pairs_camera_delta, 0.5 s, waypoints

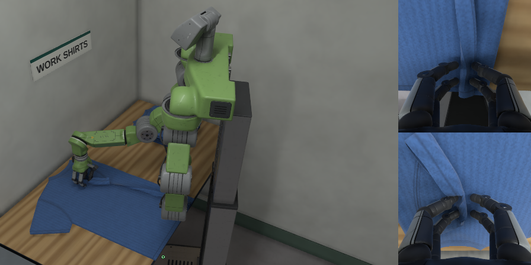R -562 237 1911, -9 80 60, -40 52 -75, 21, tips 18 -19 146, 18 18 146, -18 18 146, -18 -18 146. L -102 323 1865, -9 80 60, 39 -52 76, 22, tips 18 19 147, 18 -19 146, -18 -18 146, -18 18 146. Base. Camera 2195, 9 -80 -59

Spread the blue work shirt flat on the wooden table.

R: position x=-9 y=+12 z=-18 rotation rx=-0.4 ry=-0.1 rz=+0.0 grip=-19 thumb thumb_x=+0 thumb_y=+9 thumb_z=-4 index index_x=+0 index_y=-13 index_z=-4 middle middle_x=+0 middle_y=-14 middle_z=-5 ring ring_x=+0 ring_y=+13 ring_z=-5 | L: position x=-8 y=+11 z=-16 rotation rx=+0.0 ry=+0.0 rz=+0.0 grip=-16 thumb thumb_x=+0 thumb_y=-8 thumb_z=-3 index index_x=+0 index_y=+12 index_z=-3 middle middle_x=+0 middle_y=+12 middle_z=-4 ring ring_x=+0 ring_y=-12 ring_z=-4
